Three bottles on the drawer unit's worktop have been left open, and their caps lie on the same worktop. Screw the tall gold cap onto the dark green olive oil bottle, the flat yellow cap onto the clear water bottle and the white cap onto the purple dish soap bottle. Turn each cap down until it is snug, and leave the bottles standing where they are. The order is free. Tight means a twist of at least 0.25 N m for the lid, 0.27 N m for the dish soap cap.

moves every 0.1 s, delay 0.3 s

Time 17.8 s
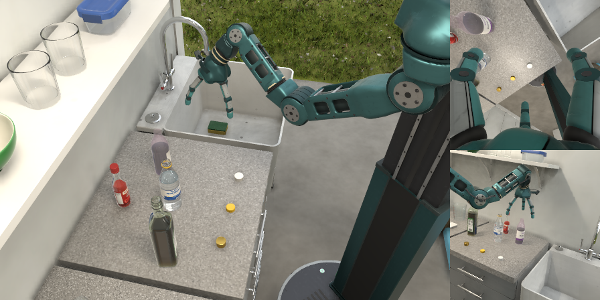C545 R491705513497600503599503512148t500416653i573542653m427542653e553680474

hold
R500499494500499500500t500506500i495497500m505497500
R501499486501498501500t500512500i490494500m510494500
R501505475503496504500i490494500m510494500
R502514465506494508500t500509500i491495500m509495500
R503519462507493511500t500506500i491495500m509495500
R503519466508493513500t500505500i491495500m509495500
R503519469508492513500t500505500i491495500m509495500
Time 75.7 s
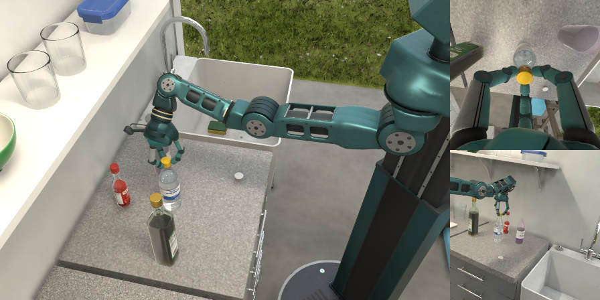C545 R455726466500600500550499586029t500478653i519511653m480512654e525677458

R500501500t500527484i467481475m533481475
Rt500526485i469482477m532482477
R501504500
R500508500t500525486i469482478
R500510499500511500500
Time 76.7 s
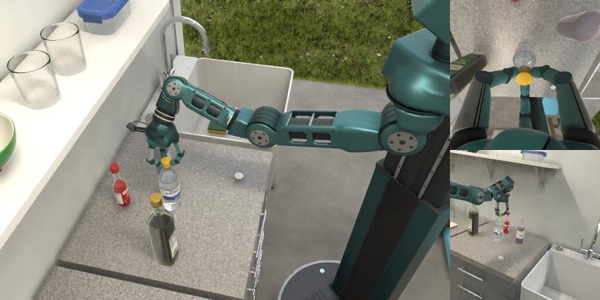C545 R455727466499600501571500571024t500479652i517510651m482510652e527685457

R499511499500545499500
R499511499500527499500
R499511499500510498500
R499511500
hold
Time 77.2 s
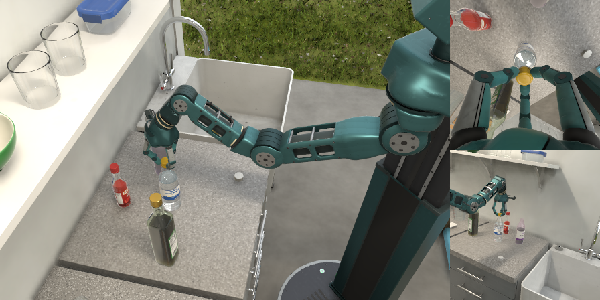C545 R455727466499600500600501498024t500479652i517510651m482510652e530698450

R499510500t500518491i477487486m523487486
R500506500t500506498i493496497m507496497
R500502500t500499500i501500500m500500501
R499501500t500499500m499500500
R500500500t500498500i501501500m499501500
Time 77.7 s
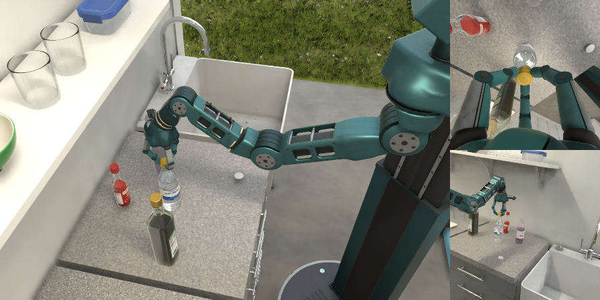C545 R455727466499600500600501494025t500479652i517510651m482510652e530698449

Rt500498500i501501500m499501499
R500500500500495500500t500496500i503502500m497502500
R500499500500477500500m497502500
R500498500500464500500t500499500m498501500
R500499501500474501500t500499500i502501500m499501500
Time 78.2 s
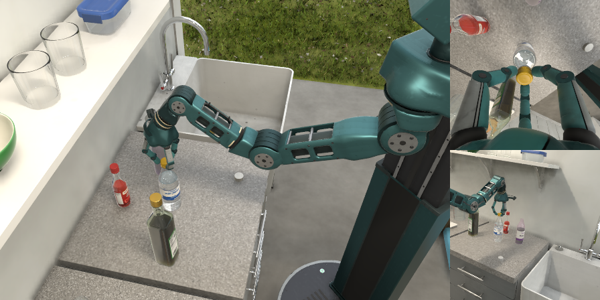C545 R455727466501600500600499495031t500475652i519511652m479512652e530698449

Ri502501500
R500500499m499501500
R500500499500500500500i502501500
hold
hold
